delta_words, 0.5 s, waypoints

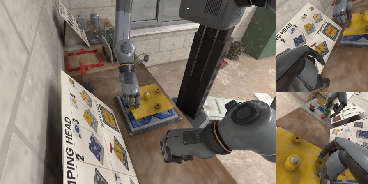R -9 462 450, 1 100 1, 18 1 -98, 11, tips 16 27 123, 25 64 125, 6 44 72, -13 40 64. L 115 410 202, 0 100 0, 97 0 -24, 24, tips 17 -19 124, 26 -74 125, 6 -44 75, -13 -41 66. Camera 1324, 2 66 75, 100 -2 0

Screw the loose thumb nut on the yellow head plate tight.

R up 1 away 3 tipnear 1 cw 62 tipleft 1 close 11t504518495i499483494m500500495r500500495 L right 1 tipaway 0 open 1t500500500i500500500m500500500r500500500
